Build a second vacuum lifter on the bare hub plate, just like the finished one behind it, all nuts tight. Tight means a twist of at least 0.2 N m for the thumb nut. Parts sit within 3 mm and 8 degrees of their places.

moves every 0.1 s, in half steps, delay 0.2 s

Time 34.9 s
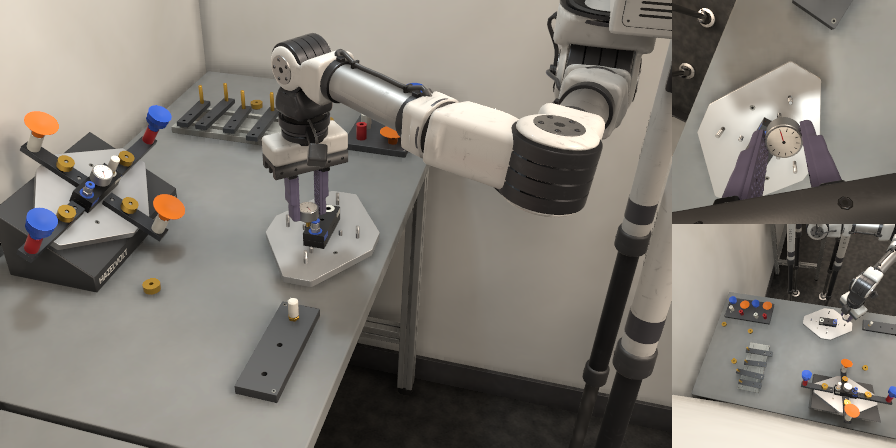C534 R492653492500600499410500456030e552597426

R507522547502500499500e471510515
R503514521
R501506506
hold
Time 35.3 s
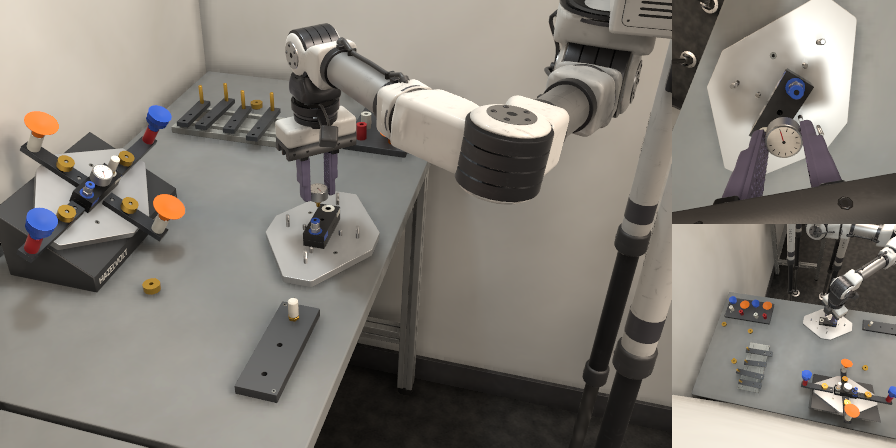C534 R494657506500600500410500456030e545598430

hold
R504510491
R509518483500502500500
R506518487
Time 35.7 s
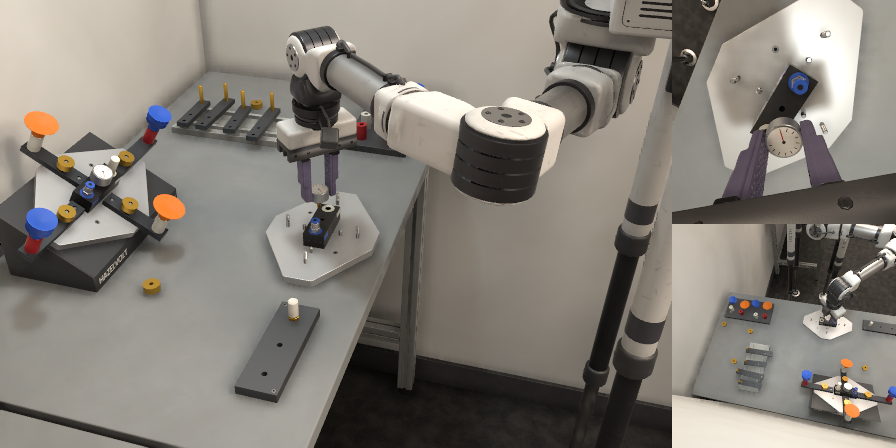C534 R494658506500600500410500456030e546599430

R501514495
R500516500
R500516500
R500510500
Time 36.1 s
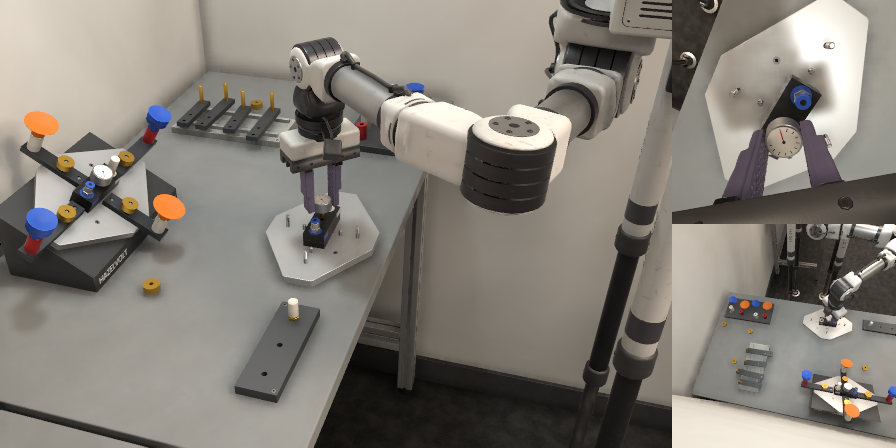C534 R495661504500600500410500457030e547600428

hold
hold
R500504500
R500510500
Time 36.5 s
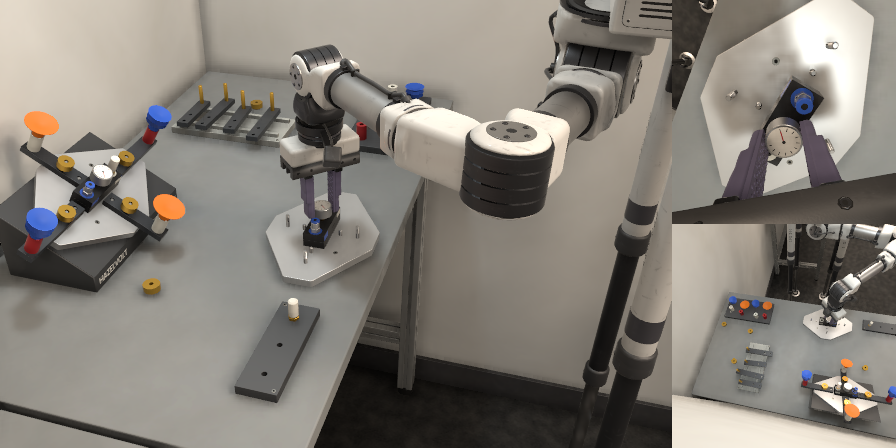C534 R495663504500600500410500457030e547602428

R500518500
R500526500
R500526500
R500522500
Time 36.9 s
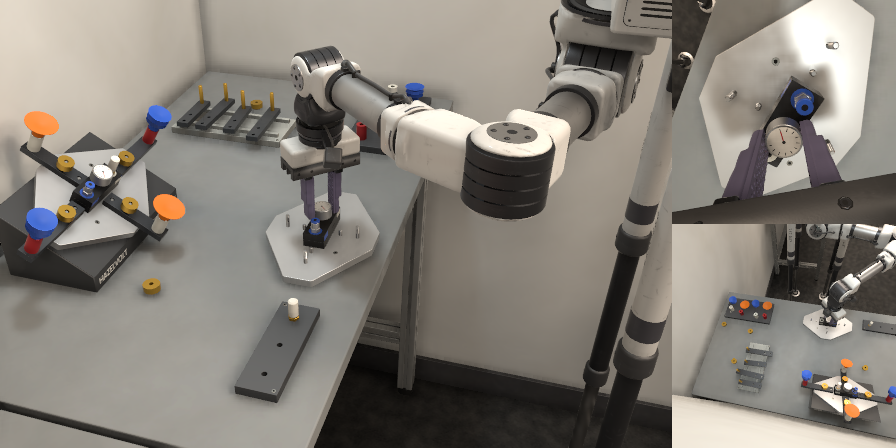C534 R495664504500600500410499457030e547602428

R500508500
R500496500e502492499
R500492500e502490499
hold
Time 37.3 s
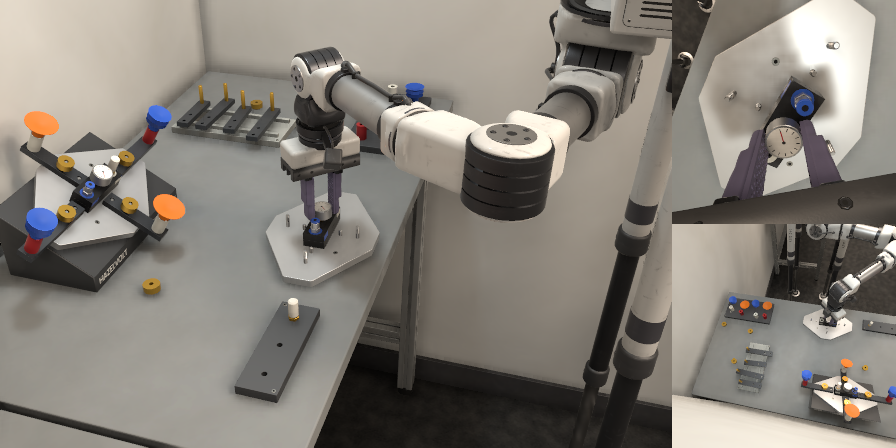C534 R495664504500600500410500457030e547602428

hold
hold
R500502500
R500506500500500500511
hold
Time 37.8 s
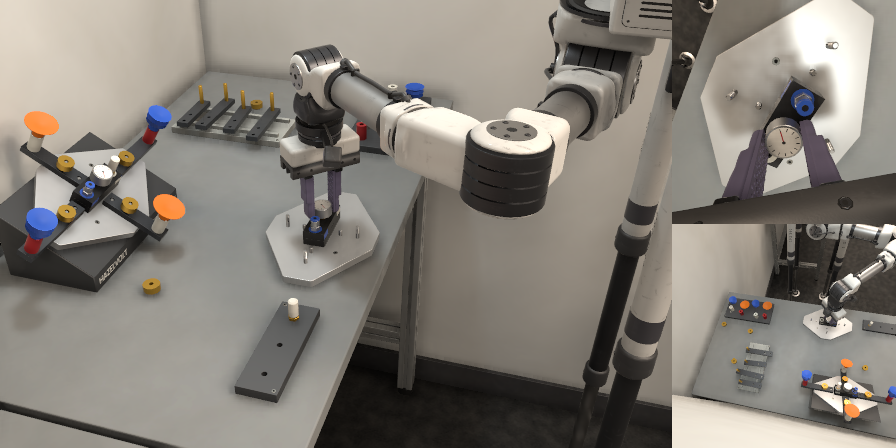C534 R495663504500600500410500457030e547601428

R500502500
hold
hold
hold
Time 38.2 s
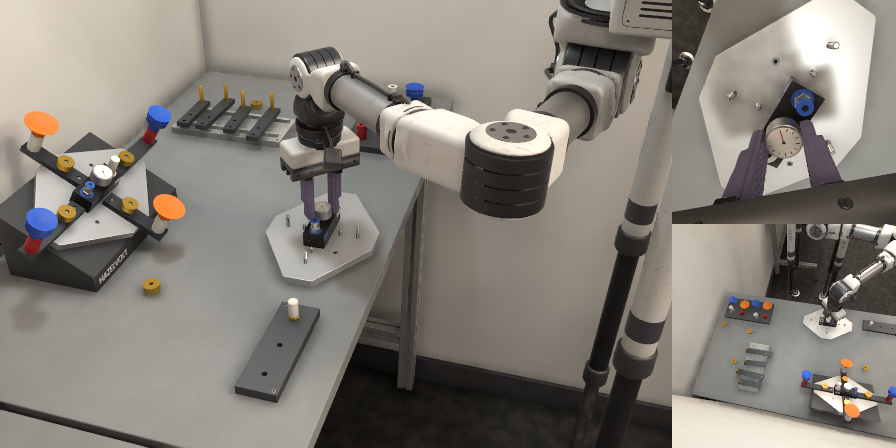C534 R495664504500600500410500457035e547602428

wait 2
R500480496
R498462485500504500485
R491462454500514500500
R487476422500524500500e549490476
